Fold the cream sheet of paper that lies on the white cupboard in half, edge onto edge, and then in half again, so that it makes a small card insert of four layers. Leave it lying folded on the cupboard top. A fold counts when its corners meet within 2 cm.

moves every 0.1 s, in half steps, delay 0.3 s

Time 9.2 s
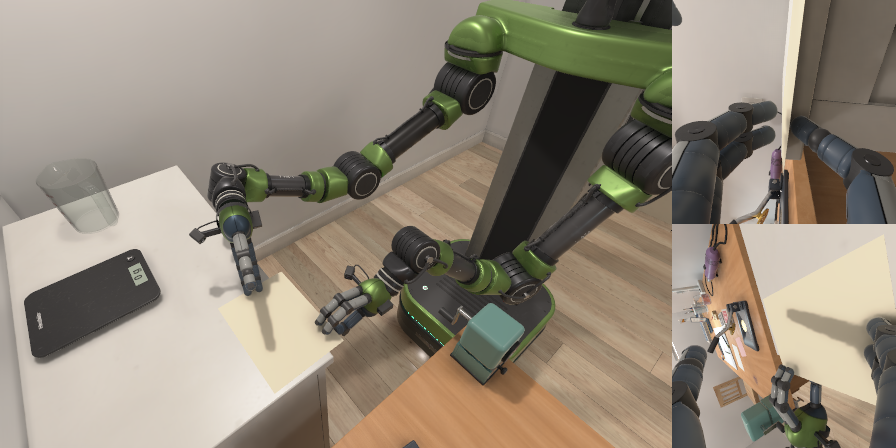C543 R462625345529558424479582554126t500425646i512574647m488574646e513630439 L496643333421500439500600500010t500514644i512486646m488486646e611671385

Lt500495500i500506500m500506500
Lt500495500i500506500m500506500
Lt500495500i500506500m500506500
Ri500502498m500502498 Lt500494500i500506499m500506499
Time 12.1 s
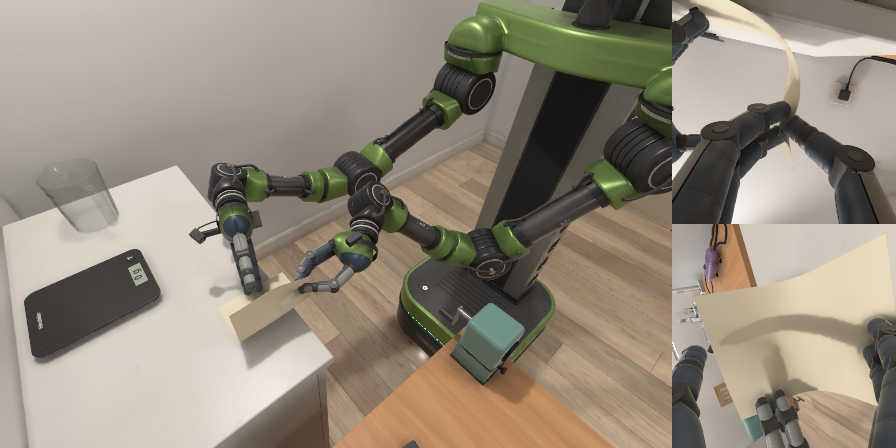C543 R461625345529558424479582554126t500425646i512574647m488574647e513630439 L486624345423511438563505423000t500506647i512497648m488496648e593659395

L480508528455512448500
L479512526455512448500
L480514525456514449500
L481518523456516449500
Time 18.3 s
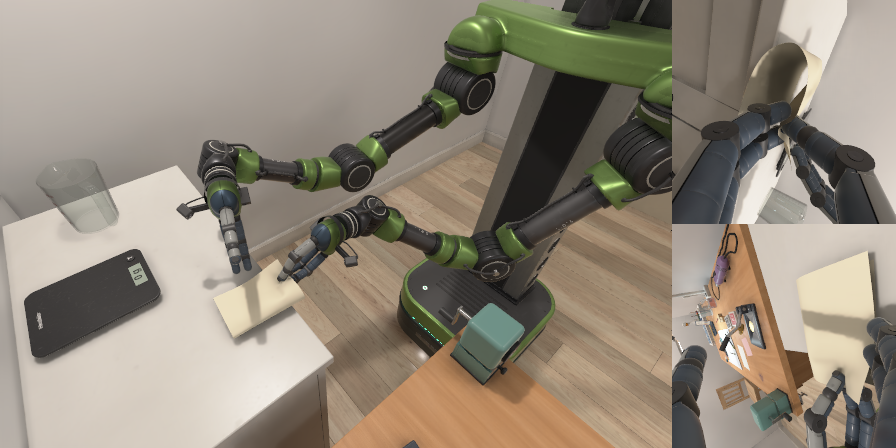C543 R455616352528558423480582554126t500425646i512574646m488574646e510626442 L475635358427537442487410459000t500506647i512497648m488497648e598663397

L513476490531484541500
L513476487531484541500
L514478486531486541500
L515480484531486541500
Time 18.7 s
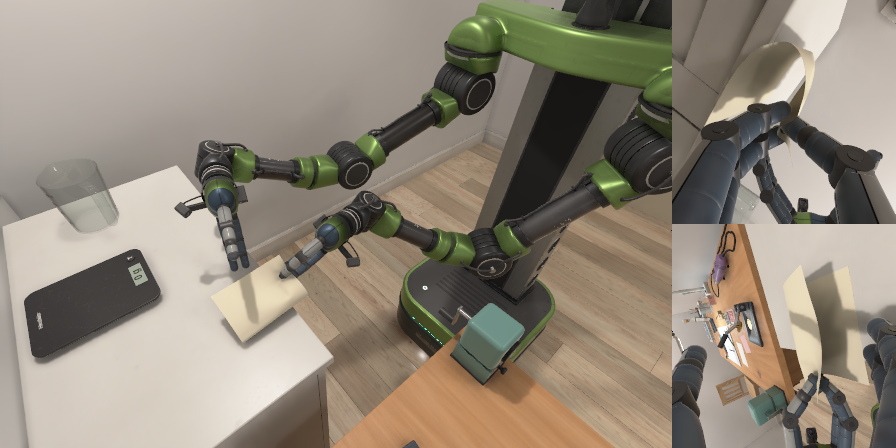C543 R454617353529558423480582554126t500425646i512574646m488574646e508625443 L476631357425530440512418444000t500506647i512497648m488497648e596662398

L517482483533488539500
L517482483533488539500
L518484481533488539500
L518486481533488539500
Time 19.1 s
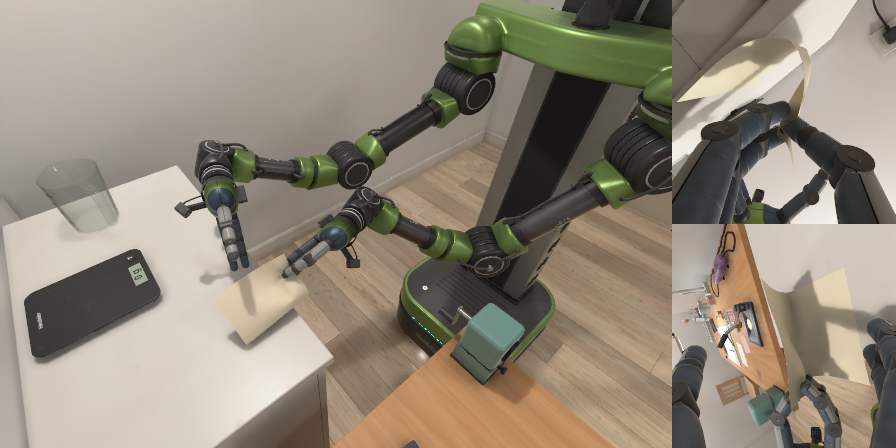C543 R454617354529558424480582554126t500425646i512574646m488574646e508625443 L478627355424524440534435432000t500506647i512497648m488497648e594660398

L519490480534490541500
L520492478535490539500
L522494476535492539500
L522494479532492536500
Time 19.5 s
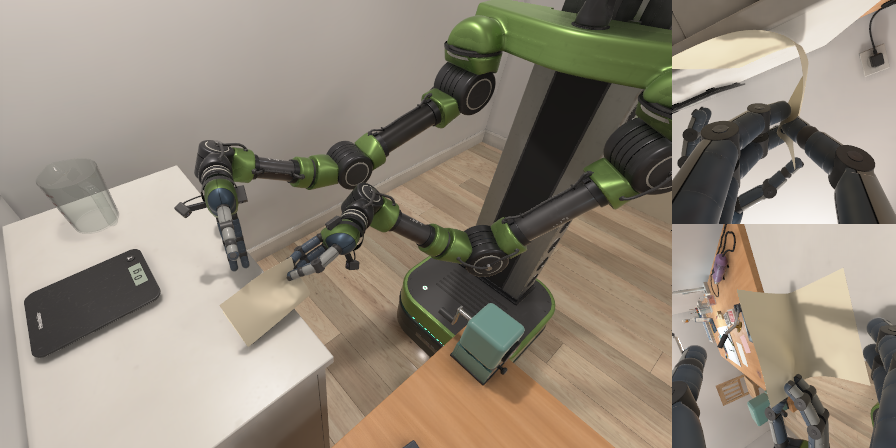C543 R454617353529558424480582554126t500425646i512574646m488574646e508625443 L480625352423518439550457425000t500506647i512497648m488497648e593659398

L517496485523494526500
L509498492514496514500
hold
hold
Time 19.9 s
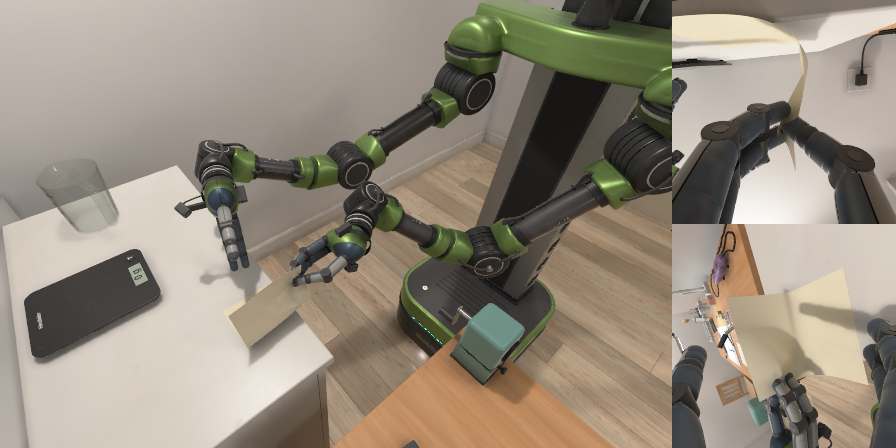C543 R454617353529558424480582554126t500425646i512574646m488574646e508625443 L483624348423513438560484422000t500506647i512497648m488497648e593659397

L503498500
hold
R509500495
R520506485500498500500
R531512474
R536516468500496500500
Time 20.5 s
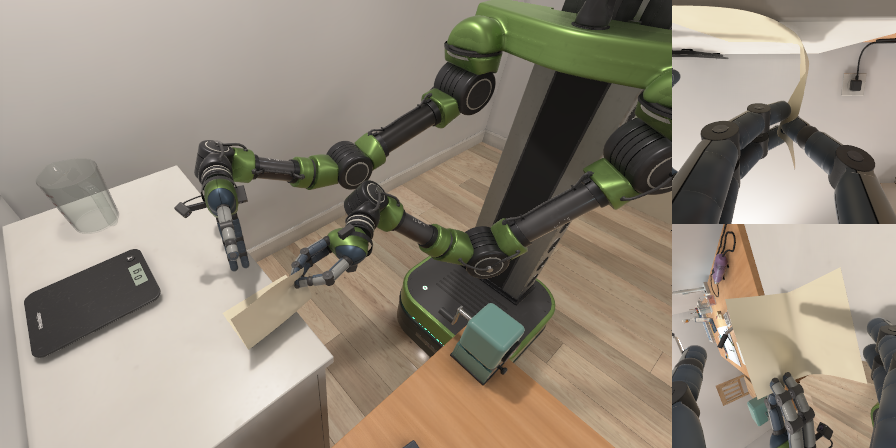C543 R454617353529558424480582554126t500425646i512574646m488574646e508625443 L484624347423513438561490422000t500506647i512497648m488497648e593659396

R541518466
R539516467
R538516469500498500500
R533516472
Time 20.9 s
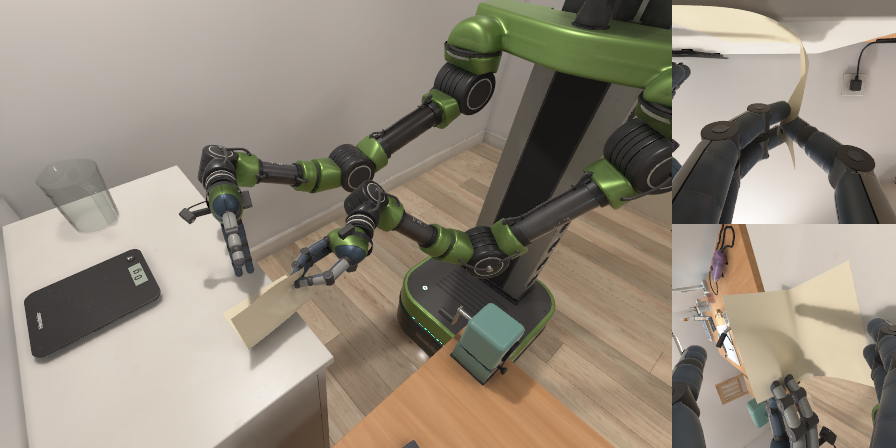C543 R458618350530558424479582554126t500425646i512574646m488574646e510627441 L484624347423513438561490422000t500506647i512497648m488497648e593659396

R525516479500498500500
R516516487
R511516493
R507518498
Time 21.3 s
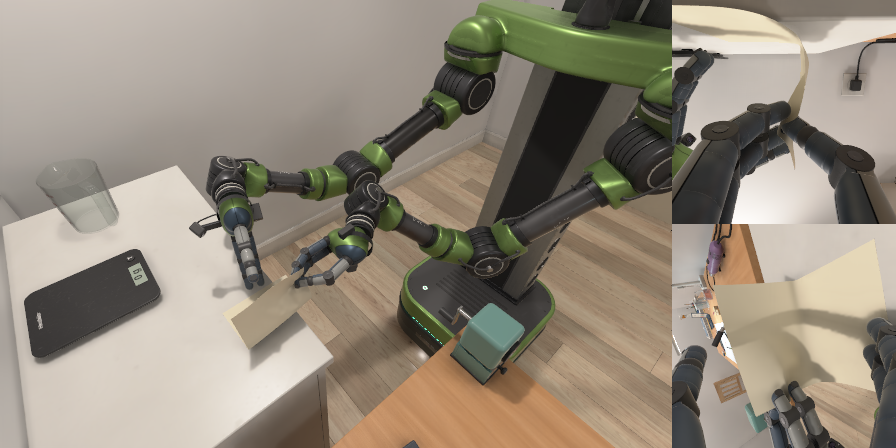C543 R463622345531558424479582553126t500425646i512574646m488574646e513630439 L484624347423513438561490422000t500506647i512497648m488497648e592659396

R506514499
hold
R503502500 L497498503492500494500
R500502497i500501500 L490500510482500481500
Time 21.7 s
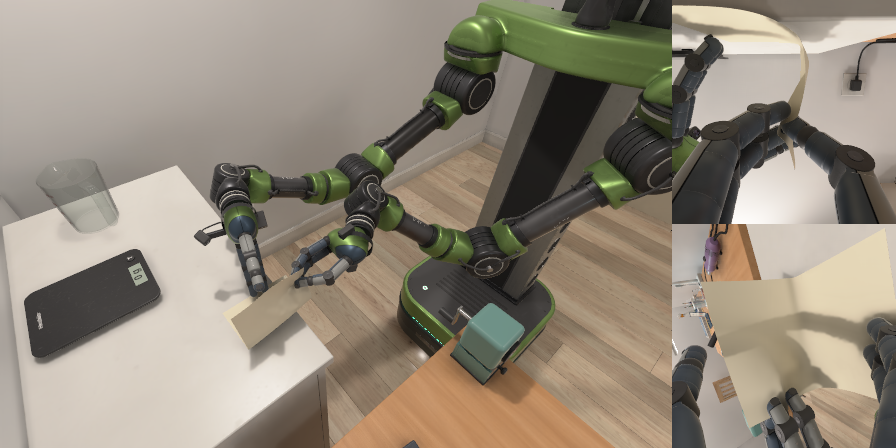C543 R465624343531558424478582553126t500425646i512574646m488574646e515631438 L484624347423513438561490422000t500506647i512497648m488497648e592659396

R497502495m500501500 L481502513472502467500
R492500494 L479504514466506459500
R491500492500502500500 L477504510464510455500
R488500493i500503499m500502500 L477506507464512455500
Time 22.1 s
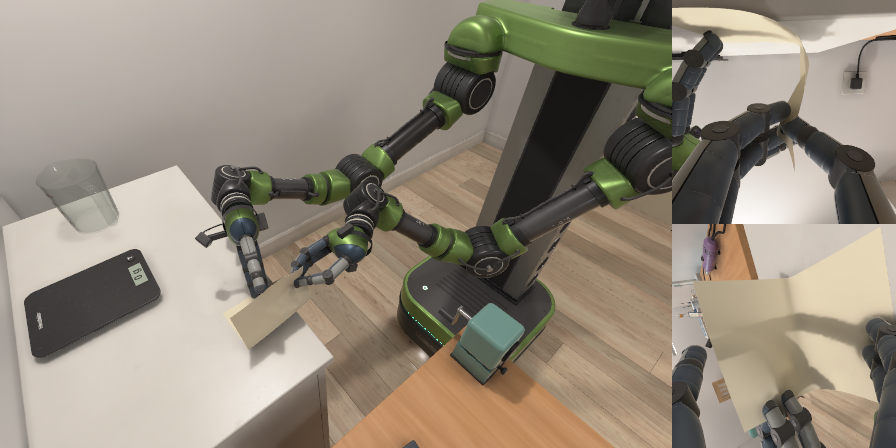C543 R465625343531558425478582553126t500425646i512573647m488573647e515632438 L483624348423514437561485422000t500506647i512497648m488497648e592659397

R486500491499504502500 L475508505464514455500
R485500490 L476512504464516455500
R485502490i500503499m500503499 L477516502465516454500
R485502490500502500500 L480518502465518454500
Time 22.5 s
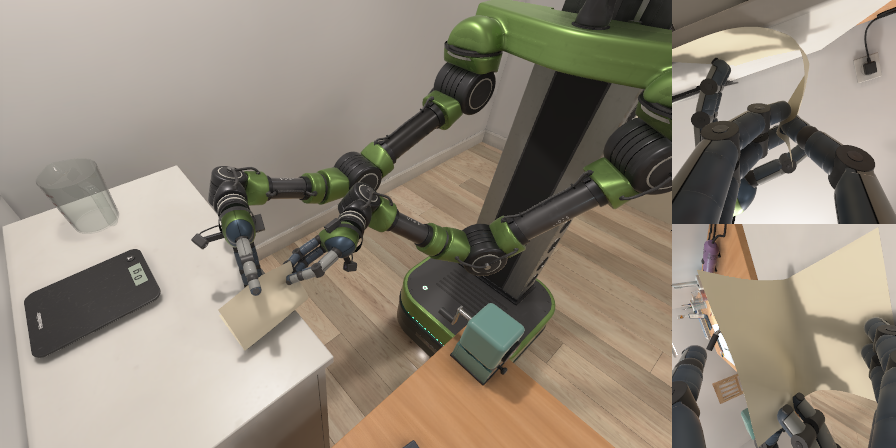C543 R464625342531558424479582554126t500425646i512572647m488573647e514629438 L479625350425519437551457426000t500506647i512497648m488497648e591658397

R488502493i500503499 L482520503468518454500
R492502494 L485520506468518454500
R495502496m500503498 L488520508468520454500
L491522508468520454500
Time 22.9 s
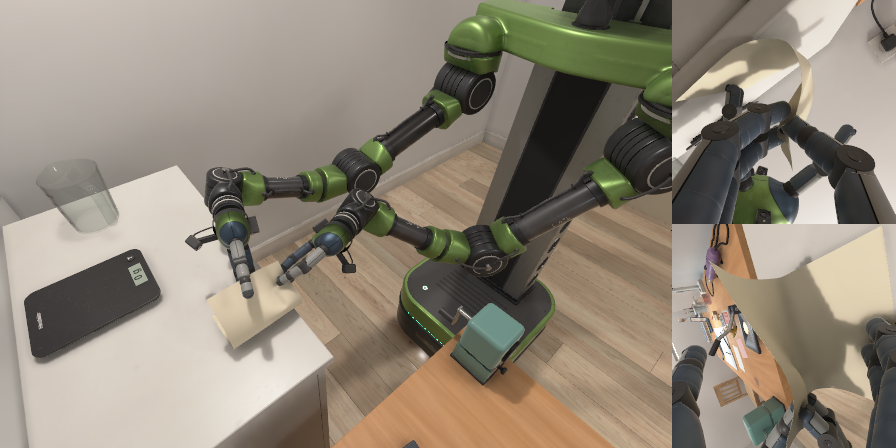C543 R461625341530558424479582554126t500425646i512573647m488573647e512626437 L475628350425526439530432433000t500506647i512497648m488497648e592658396

Ri500504498m500504498 L494524508471522453500
L495524506472524452500
L496524505472526452500
L497526503473526450500
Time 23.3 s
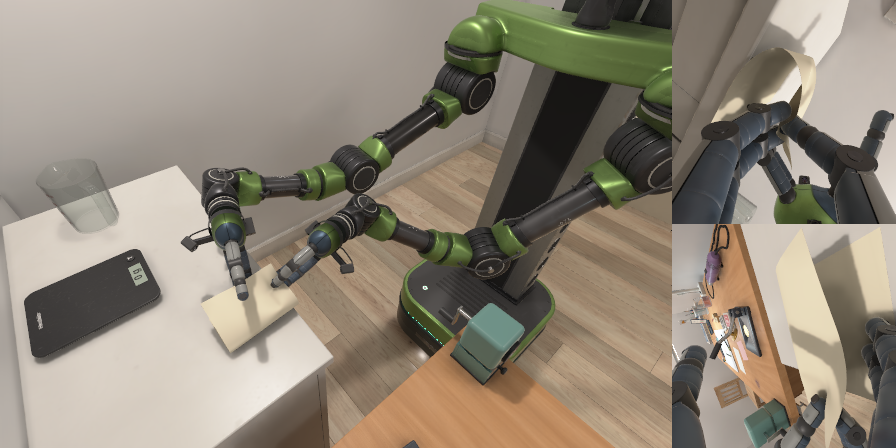C543 R459625340529558424479582554126t500425646i512573647m488573647e512624437 L473632352427535441503416446000t500506647i512497648m488497648e593659395

L499524502479522460500
L500520500487514474500
L503516500
L503510500
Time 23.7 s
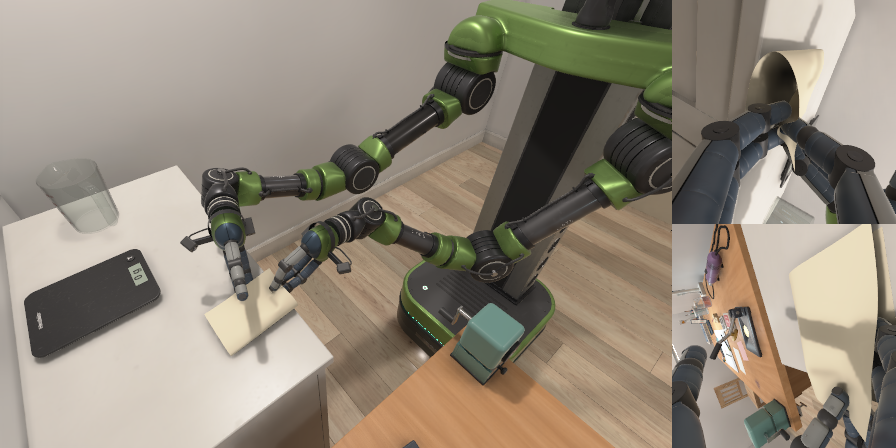C543 R459625340529558424479582554126t500425646i512574647m488574647e512623436 L472636353431546444473412461000t500506647i512497648m488497648e594661394

Ri500504499 L503508500
hold
hold
Ri500504498
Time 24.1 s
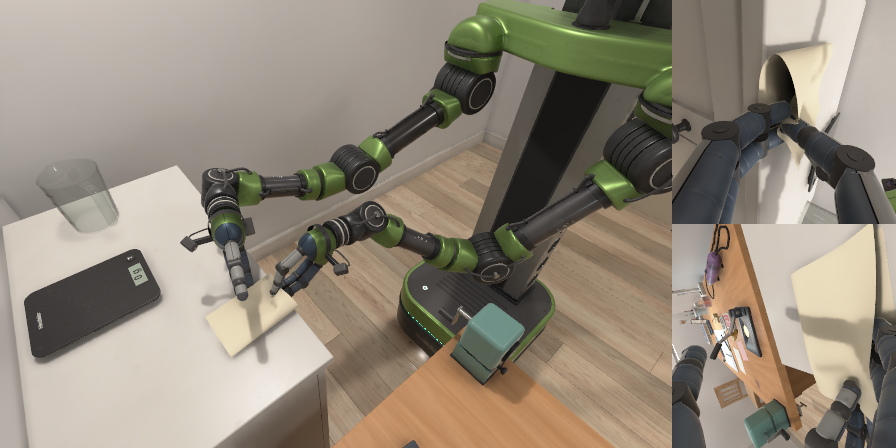C543 R459625340529558424479582554126t500425646i512574647m488574647e512624437 L472639353433550446461413468000t500506647i512497648m488497648e595661393

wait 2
R504500495
R505496494
R505492494
R503490497
R499488504i500501500m500500499
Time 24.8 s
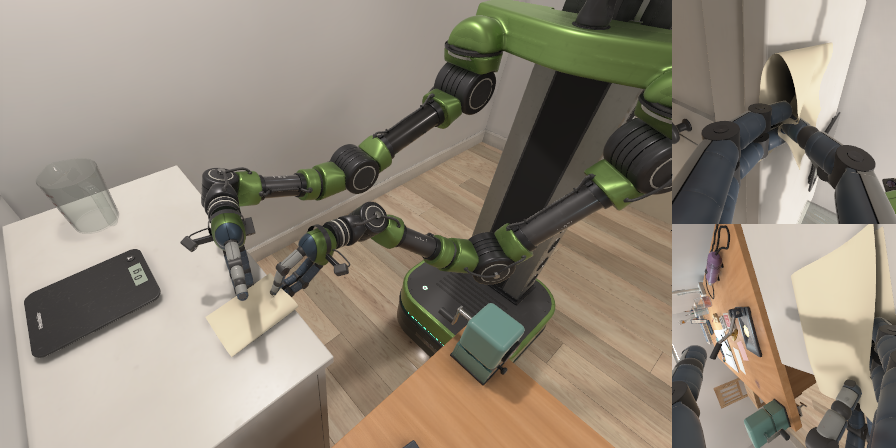C543 R459625340529558424479582554126t500425646i512574647m488574647e512623436 L472639353432550446461413469000t500507647i512498648m488497647e595661393

R493488512i500498501m500498501
R486486520i500497501
R481484526i500497501m500498501
R480476528
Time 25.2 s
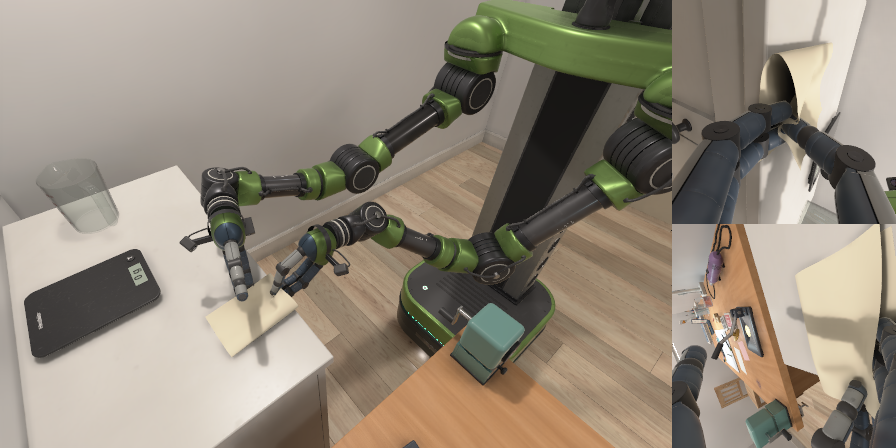C543 R459624339529558424479582554126t500425646i512578645m488577645e512623436 L472639353432550446461413468000t500507647i512498648m488497647e595661393

R483466525
R491450514
R504442498500502500500
R520452475502506501500
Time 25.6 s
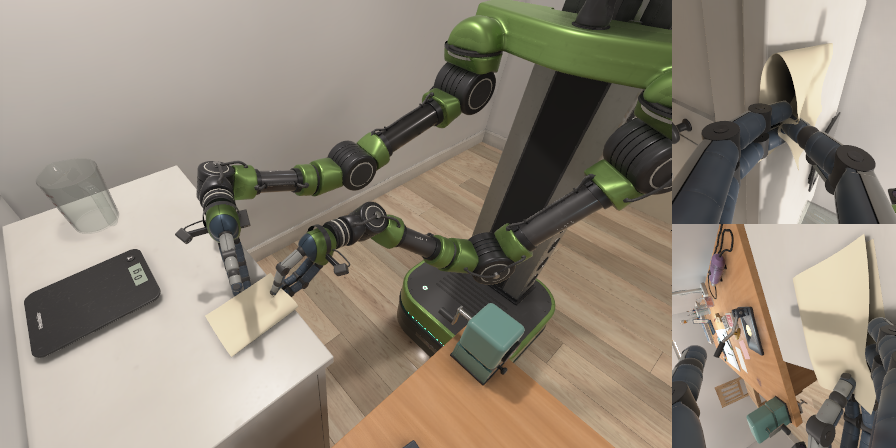C543 R457622342529558424479582554126t500425646i512575646m488575646e510621438 L472639353432550446461413468000t500507647i512498648m488497647e595661393

R535472454506510502500
R545496438507514503500
R550508432510516503500
R551516431510518503500
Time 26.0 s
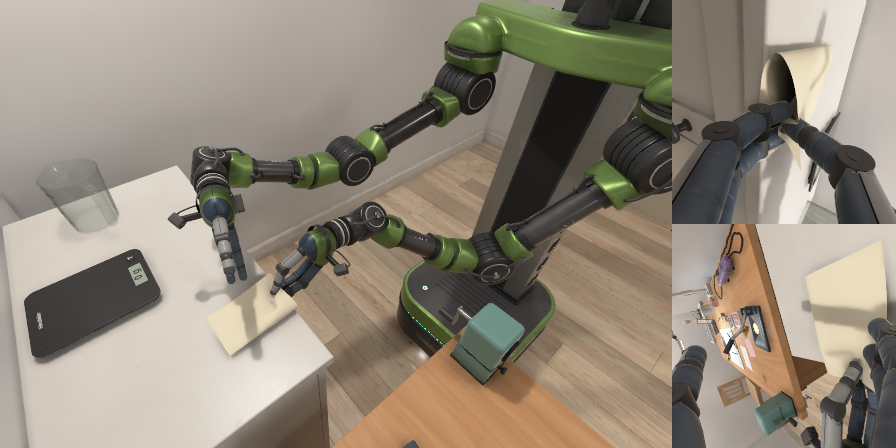C543 R456614344529558423480582554126t500425646i512575646m488574646e509618438 L472639353432550446461413468000t500507647i512498648m488497647e595661393

R549516434507516503500
R536512452506512502500
hold
hold
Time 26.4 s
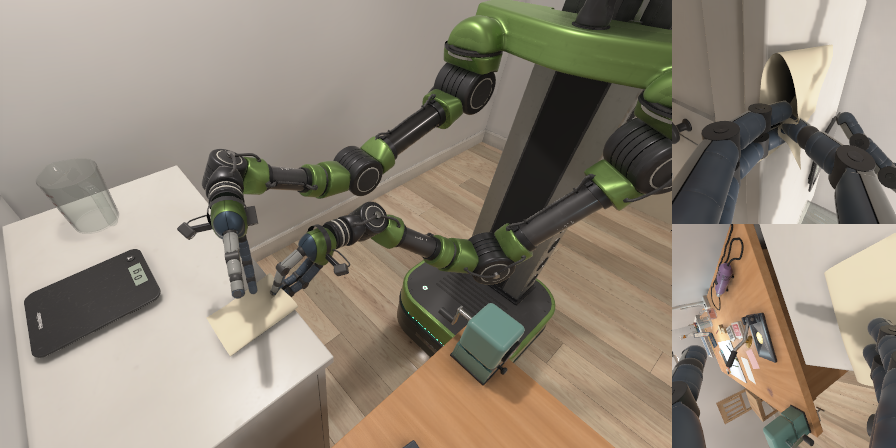C543 R463614333522562425483578560126t500425646i512575646m488574646e514623432 L472639353432550446461413468000t500507647i512498648m488497647e595661393

hold
hold
R503514500
R503528500
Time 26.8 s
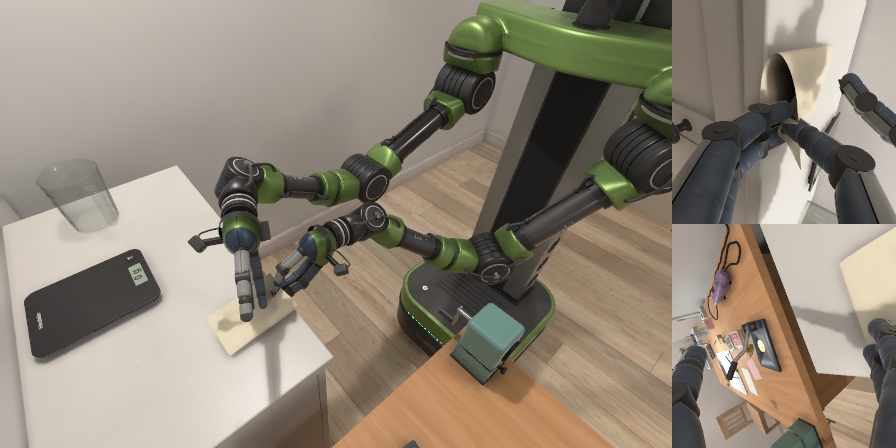C543 R467616327517564425486577563126t500425646i512575646m488574646e518626429 L472639353432550446461413468000t500507647i512498648m488497647e595661393

R503538500
R502536501
R502532501
R502528501
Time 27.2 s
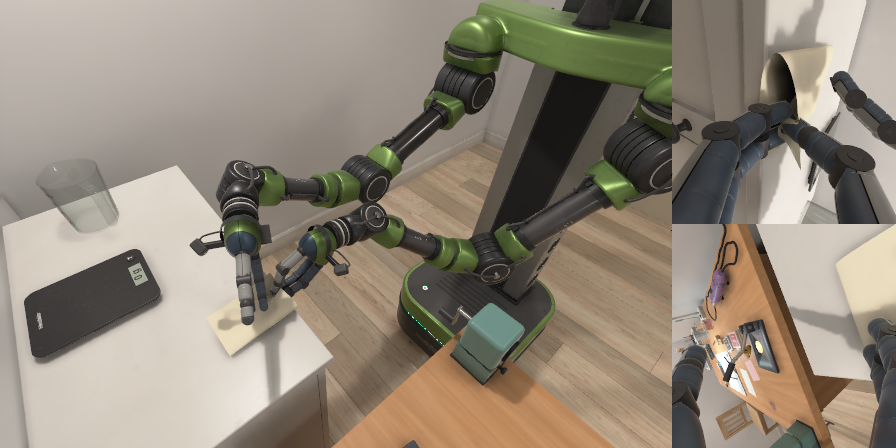C543 R467618327517564425486577563126t500425646i512575646m488574646e518627429 L472639353432550446461413468000t500507647i512498648m488497647e595661393

R503524500
R503520500 L501502498i500505497
R501514498 L501498498t500496497i500502498m500502498
L501492498t500498498i500499498m500500499
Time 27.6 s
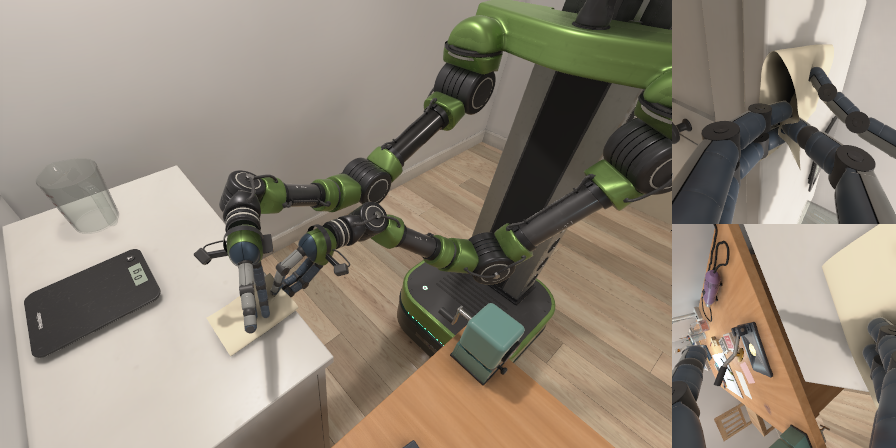C543 R467624327517564425486577563126t500425646i512575646m488574646e519629430 L472639353432550446461413468000t500507647i512498648m488497647e595661393

L501488498t500507499i500490499m500490499
L503488503t500508499i500489499m500489499
Rm500501500 L511488509t500509500i500489500m500489500
L519492515t500504500i500495500m500495500
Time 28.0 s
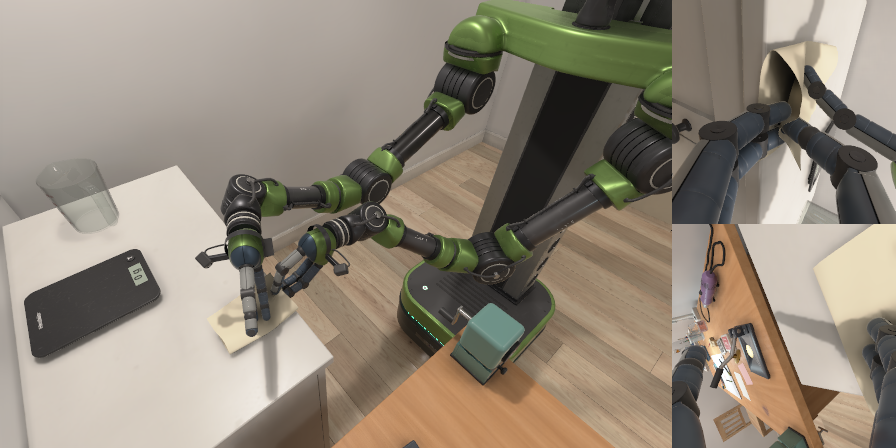C543 R467626327517564426486576563126t500425646i512574647m488573647e519630430 L472639353433550446461414468000t500507646i512496647m488497647e595661393

R500502497 L525496517t500501500
R497502495m500502500 L526496519t500499500
R493502492 L526496519
R492502491m500502499 L526498519
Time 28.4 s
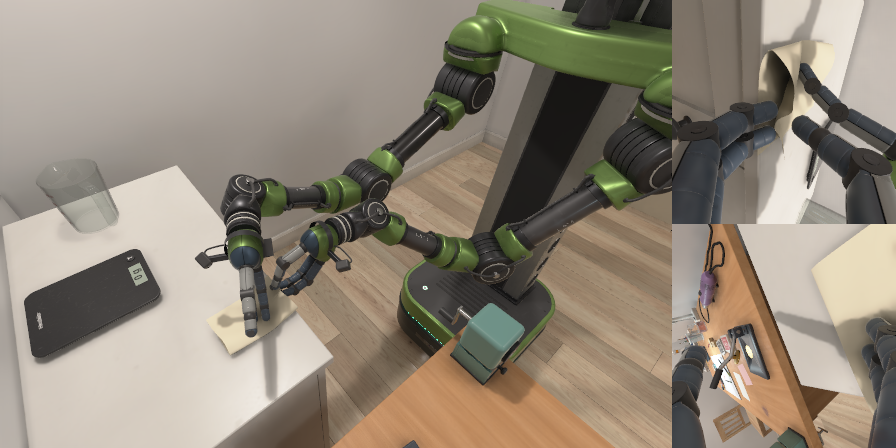C543 R466626327517565426486576563126t500425646i512573647m488573647e519630430 L473638354433550446461414468012t500515646i512486646m488486646e595661394

R493502492 L519498515
Rm500503498
Ri500502499
hold
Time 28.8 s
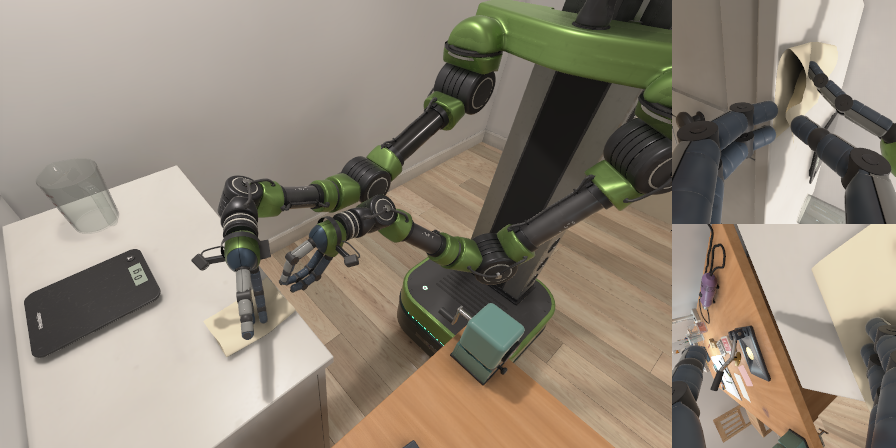C543 R465626326517565426486576563126t500425646i512573647m488573648e519628430 L477637357433550446461414468011t500514646i512486646m488486646e598664395

Rm500503499
Ri500503499m500504499
L500486490505500494500
L497462472517498483500
Rm500504498 L494446457525496472500
L490442448531494466500
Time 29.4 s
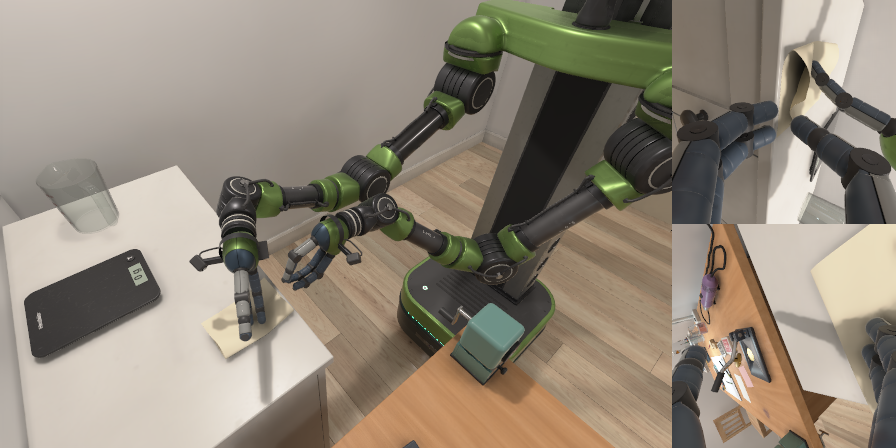C543 R465626326517565426486576563126t500425646i512573647m488573647e518627429 L478637358433550446461414468011t500514646i512486646m488486646e599664395

L492458447532494461500
Ri500503499 L494476447534494461500
L496498448532496464500
L494514454528496469500
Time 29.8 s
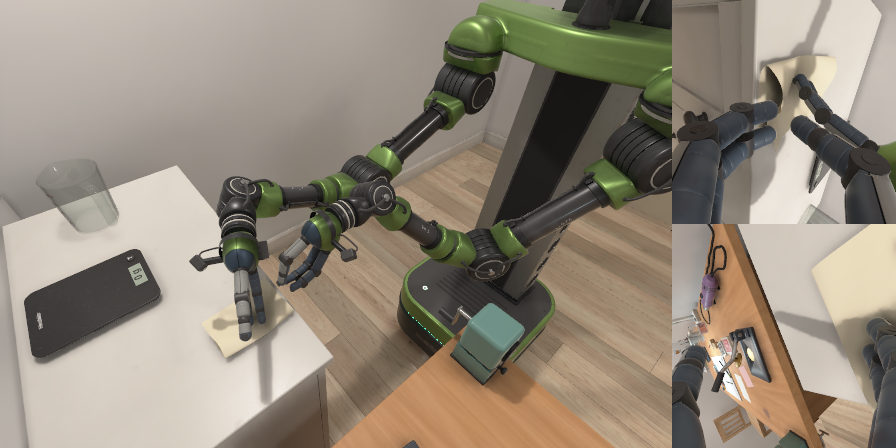C543 R465626325517565426486576563126t500425646i512574647m488574647e518627429 L477630351443566452450425457011t500514646i512486646m488486646e590657392

L495526465522496476500
L495532478
L497534487
L499532494501500498500
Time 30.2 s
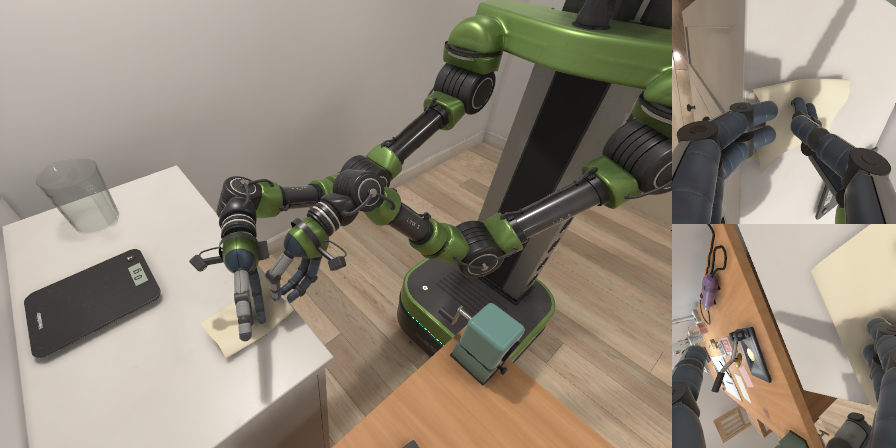C543 R465626325517565426486576563126t500425646i512574647m488574647e518627429 L476631343459584463438445444011t500514646i512486646m488486646e580644386

L500528497
L501524498
R503502500 L500518500
R504498495i500503499 Li500499501
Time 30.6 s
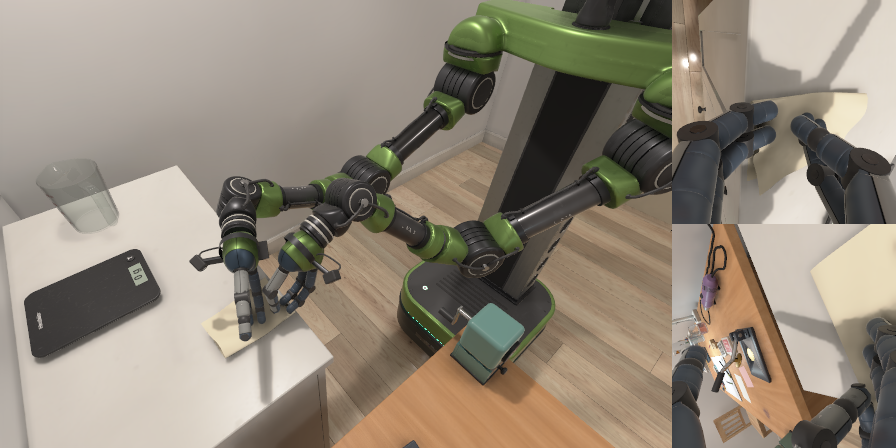C543 R465626325517565426486576563126t500425646i512574647m488574647e518627429 L475636341463587466436450441011t500514646i512486646m488486646e579642383

R503490493 Li500498502
R503480493
R509470492500496500500 Li500496503m500500501
R518466491503486503500i500499500m500499501
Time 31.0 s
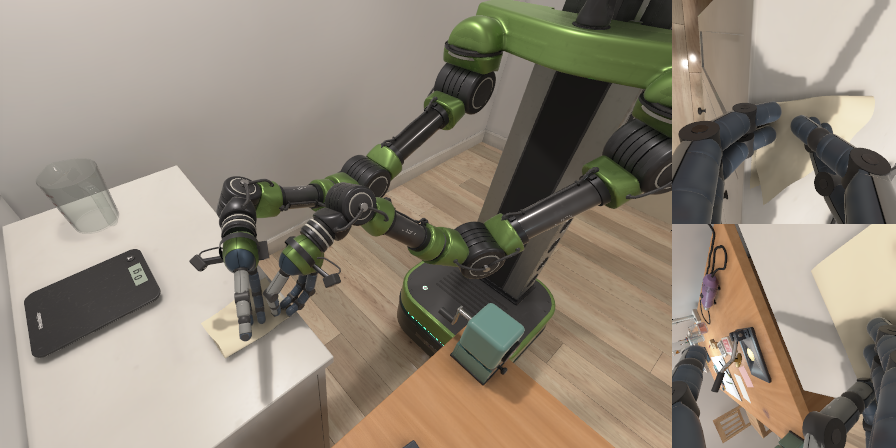C543 R465626325517565425486576563126t500425646i512575647m488575646e518627429 L475638341463587466436450441009t500514646i512489645m488487646e580643383

R527474486507476503500i500498500m500497501 Li500496502
R535486479512466504500 Li500496502
R538502479512466504500 Li500495502
R532516482510472503500 Lm500498501
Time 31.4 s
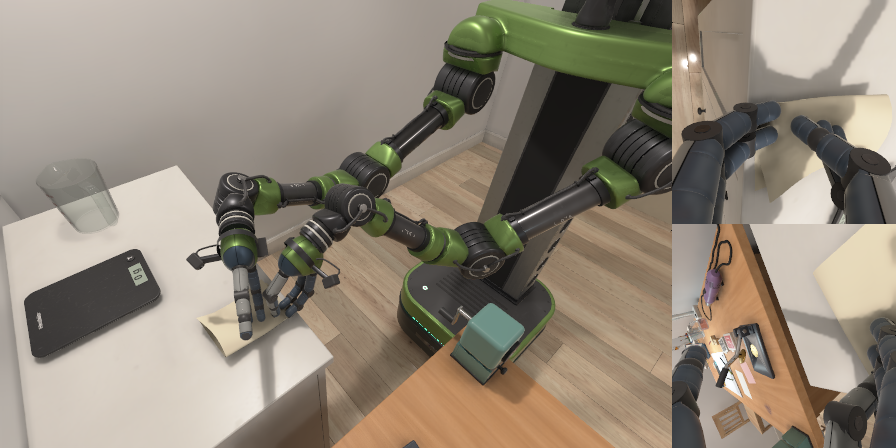C543 R466622324520565427483576563126t500425646i512576646m488577646e518624428 L475639341463587466436450442009t500514646i512489647m488488646e580643383

R522524492506482502500 Li500495501
R513526497 Li500494501
R509524502502496501500 Lm500498501
R506520502 Lm500497501
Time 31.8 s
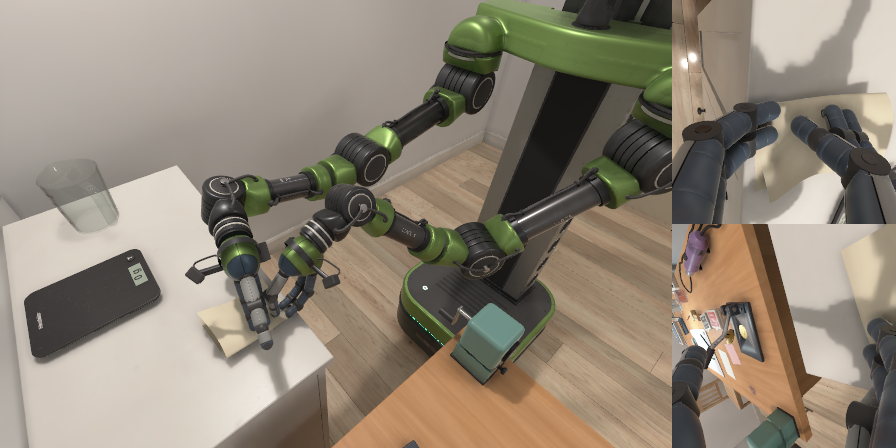C543 R471623320530570435470572563126t500425646i512574646m488574646e515608423 L475639341463587466436450442009t500514646i512489647m488488647e580643383

R506516502
hold
R504502501
R507498498 Li500495502
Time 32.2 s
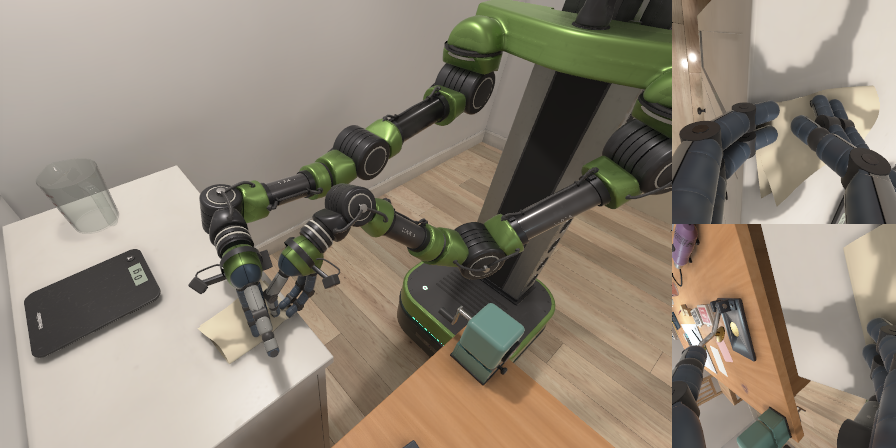C543 R472626320532571437468571563126t500425646i512574646m488574646e515602422 L475639341463587466436450442009t500514646i512488646m488488647e580643383

R507490498i500501500m500502500 Lm500497501
R507478498 Li500494502
R500468497497506500500 Lm500496501
R488462490499514502500
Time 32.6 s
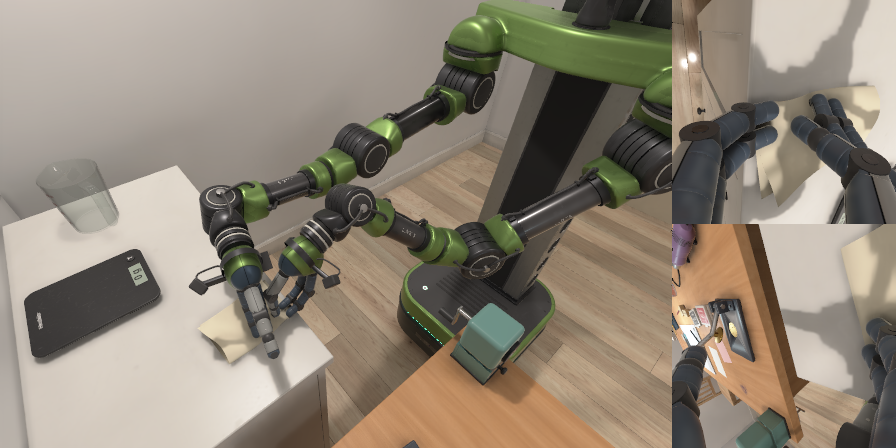C543 R472627320532571437468570564126t500425646i512574646m488573647e515601422 L475638341463586466436450442010t500514646i512487646m488488647e580643383

R473470483500526500500m500499500
R457480473500536500500
R448492468500544500500
R445498466500548500500
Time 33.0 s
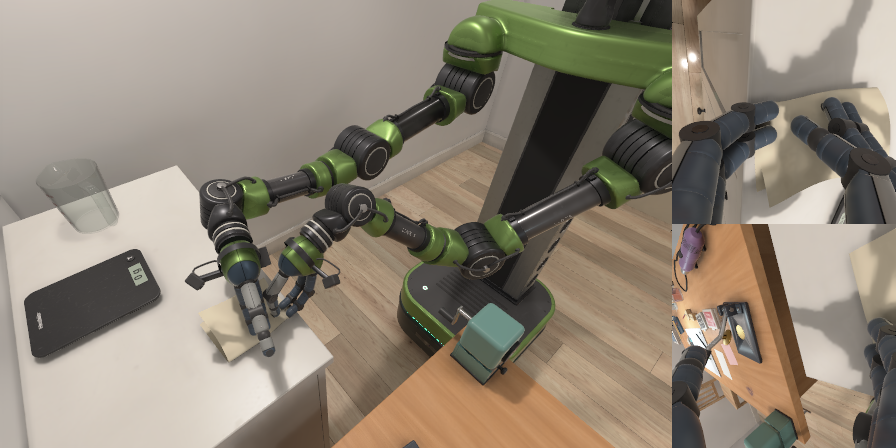C543 R470623318529571435471571564126t500425646i512574646m488575647e515602422 L475638341463587466436450442010t500514646i512487647m488487647e580643383

R450504470499544502500
R459514477499536502500
R473522486499526502500
R486528491
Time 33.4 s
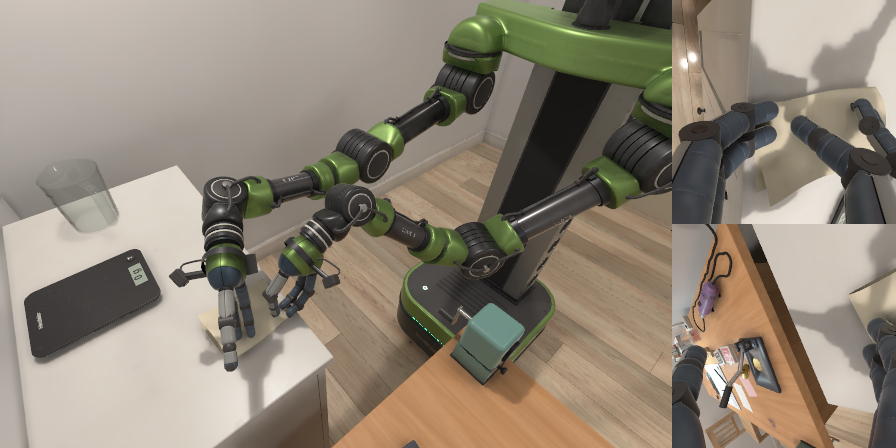C543 R462621313514571431487570570126t500425646i512574646m488574647e516604421 L475638341463587466436450442010t500514646i512487647m488487647e580643383

R497526497
R501522498
R504516501
R504510501
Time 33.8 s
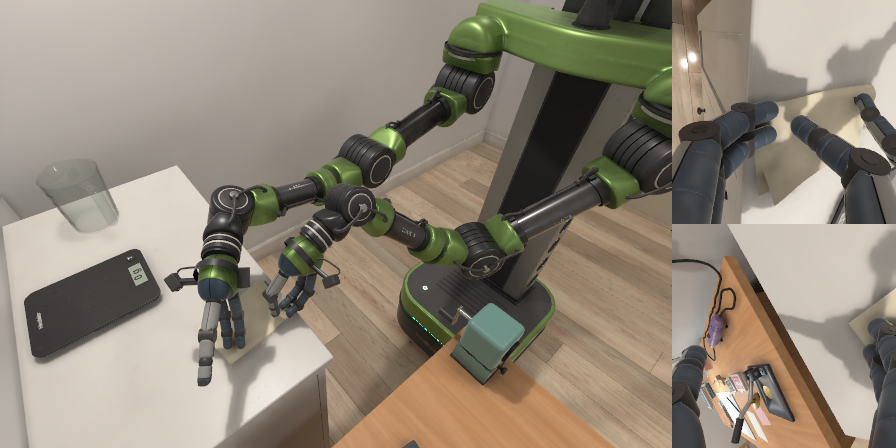C543 R456625311504571429497571571126t500425646i512574646m488574647e518607420 L475638341463586466436450442010t500514646i512487647m488487647e580643383

hold
hold
hold
Rm500501500
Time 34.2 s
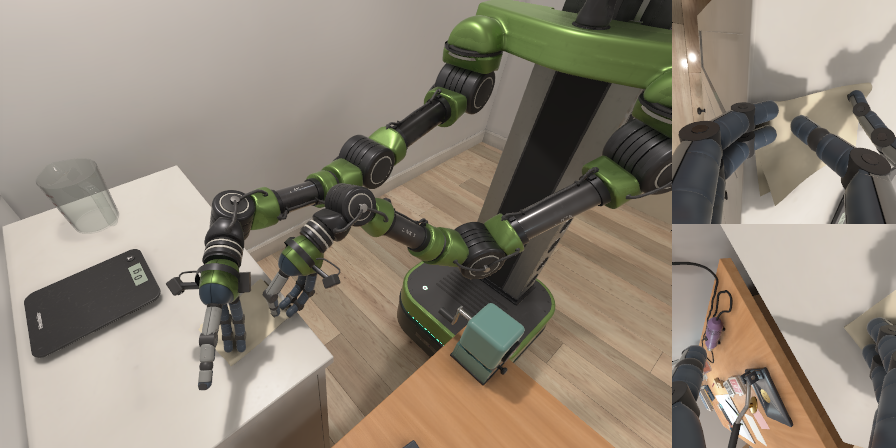C543 R456627310503571430497571571126t500425646i512574646m488573647e518608420 L475638341463586466436450442010t500514646i512487647m488487647e580643383

hold
R503502500
R504498498
R504490495m500502499
R505478497
R505468507497502500500 Li500495501
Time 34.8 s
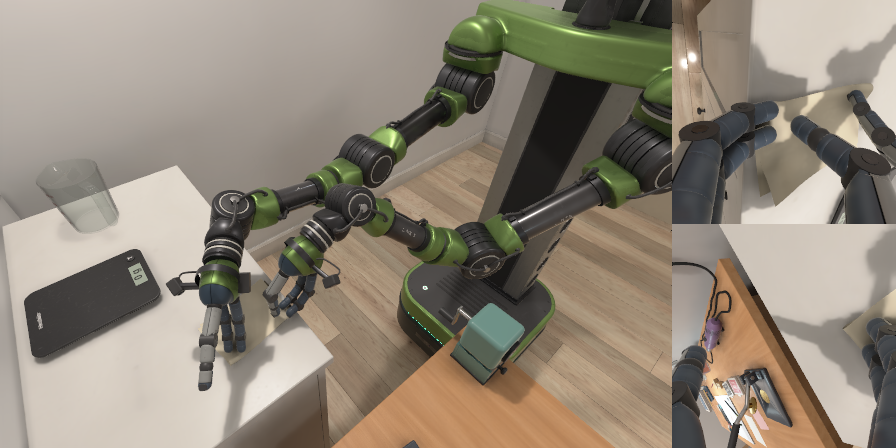C543 R456627310503571430497570571126t500425646i512574647m488573647e518607420 L475638341463586466436450442010t500514646i512487647m488487647e580643383

R508464525499508502500m500499500
R511472547500514500500
R514482565500522500500
R514496571500524500500
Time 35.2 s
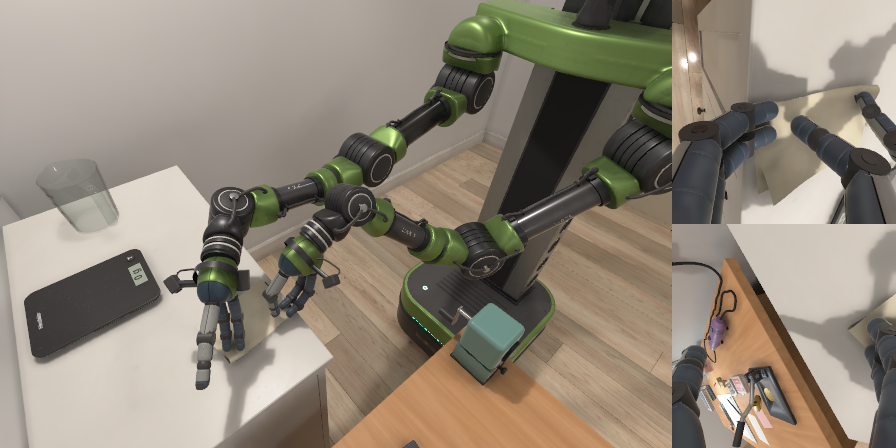C543 R456624310503571429497571571126t500425646i512574647m488575646e518606420 L475638341463587466436450441010t500514646i512487647m488487647e580643383

R513510560498520499500
R510520542500514500500 L503500500i500496502
R505524522 L504492501
R502526510 L504484501
